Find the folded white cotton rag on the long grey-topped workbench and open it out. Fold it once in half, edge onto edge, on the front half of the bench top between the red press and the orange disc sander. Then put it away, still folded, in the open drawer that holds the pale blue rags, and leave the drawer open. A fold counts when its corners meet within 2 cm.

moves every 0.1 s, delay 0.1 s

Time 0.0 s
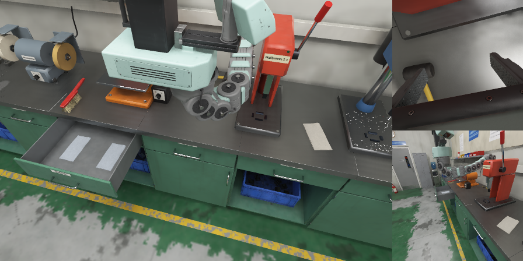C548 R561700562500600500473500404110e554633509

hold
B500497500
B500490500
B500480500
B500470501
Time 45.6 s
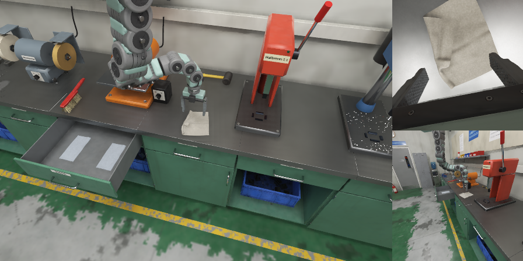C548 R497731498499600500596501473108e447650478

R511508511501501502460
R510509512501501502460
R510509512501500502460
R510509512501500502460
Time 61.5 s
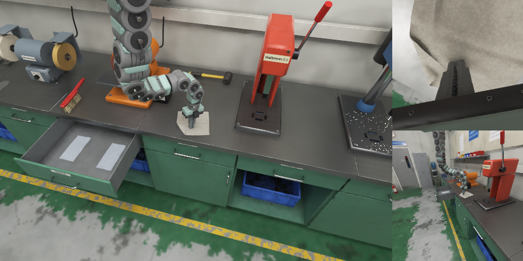C548 R493754490491600495587510548004e454664467

R493502496501500498500
R493502496502500497539
R493502496502500497500
R493502495501500498539
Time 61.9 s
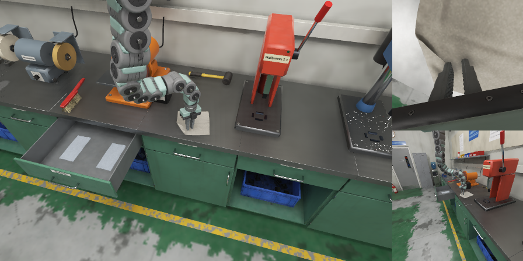C548 R490754489495600497587506549022e449664465

R494502496500500498500
R494501496500500499534
R493501495
R494501495500500499529
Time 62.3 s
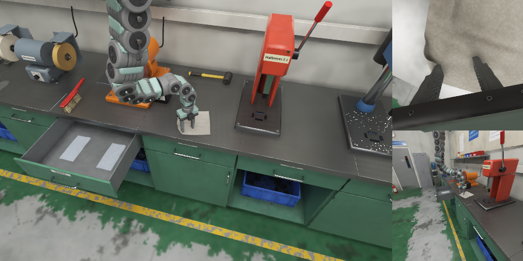C548 R487754487497600498587503549062e444664461

R493501495
R493501496500500500524
R494501496
R494501497500500500519
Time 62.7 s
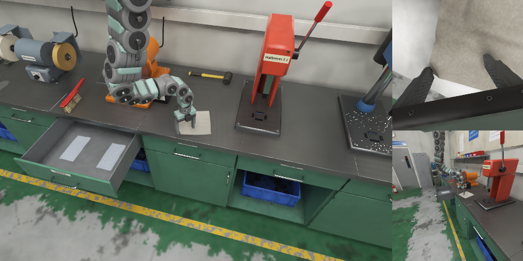C548 R484754485498600499587502549095e440663459

R494501497
R494501497500500500500
hold
R498501499
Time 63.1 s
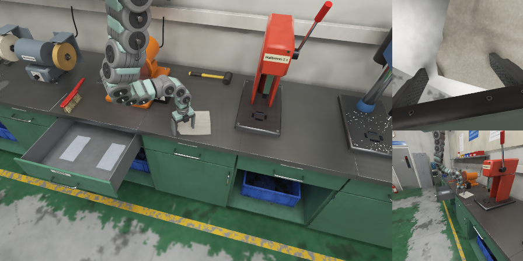C548 R482755484499600499587501549108e438663458

hold
hold
R499499499
R497498499
R494498498
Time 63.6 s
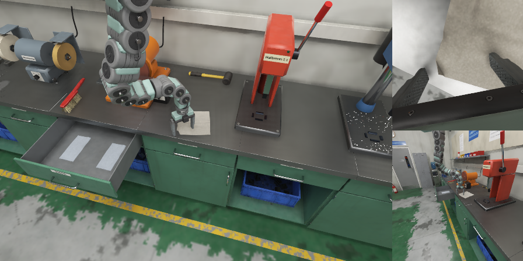C548 R481754484499600499587502549108e437663457

R491499496
R489499493
R490497493
R494488497
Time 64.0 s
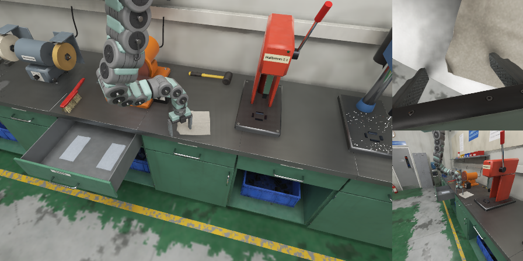C548 R477753481498600499587502549108e433661455

R498479502500498500500
R506476508500489500500
R513477513500480500500e515498502
R520481520500474500500e524502507
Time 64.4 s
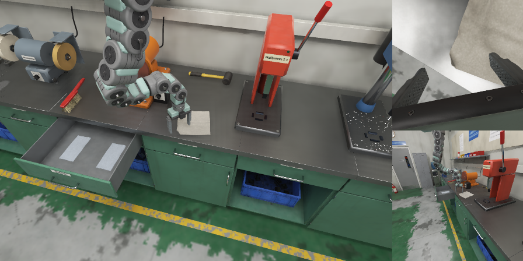C548 R478745483499600499582501558108e433659454

R523483525500472500500
R525484526500471500500
R524483526501471500500
R524482524501471500500
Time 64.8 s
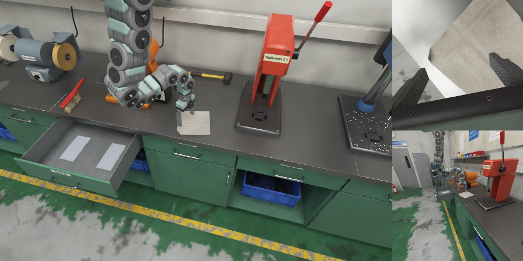C548 R489737495500600499547500588108e448661458

R521482521500472500500
R523482524501472500500e531497515
R521484523500473500500
R513490515500483500500
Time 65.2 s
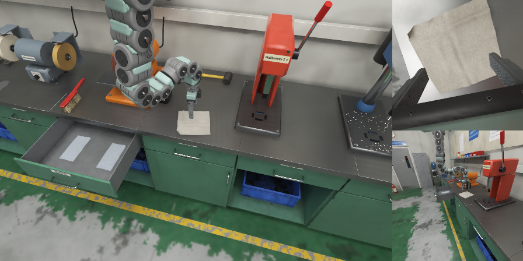C548 R497730503500600500511500599108e459660462

hold
hold
hold
R500500500
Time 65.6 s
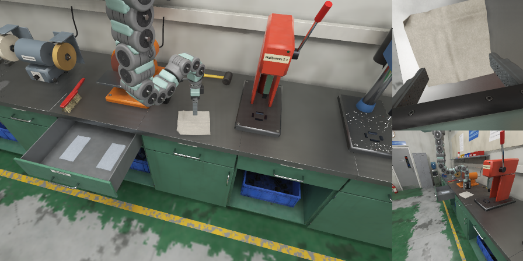C548 R499728506501600500502500600108e464659465

hold
R499506505500500500460
R497516514500500500460
R497522522500500500460
R497522525501500500500
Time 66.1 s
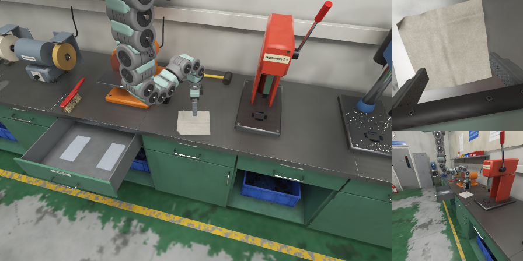C548 R498733509500600499502501600108e464660467

R497523525
R496525523501499500460
R497525519501499499460
R499524515501500499461
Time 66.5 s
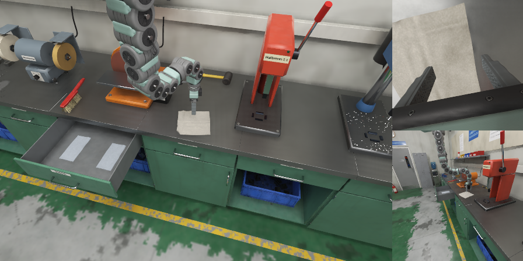C548 R497744519499600499501501600078e466662475

R499523509
R500519505
R500513503
hold
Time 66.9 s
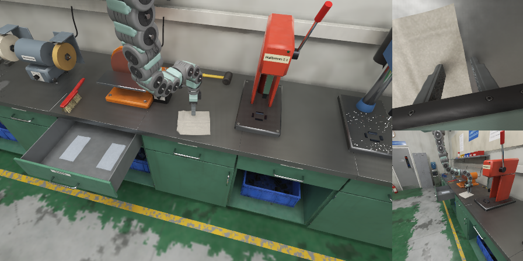C548 R496754523500600499501501600043e468664479

hold
hold
hold
hold
R501501501
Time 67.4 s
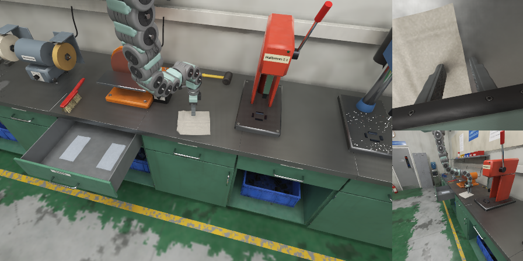C548 R496754523500600500501500600043e467664479

hold
R500501500
hold
R500501500
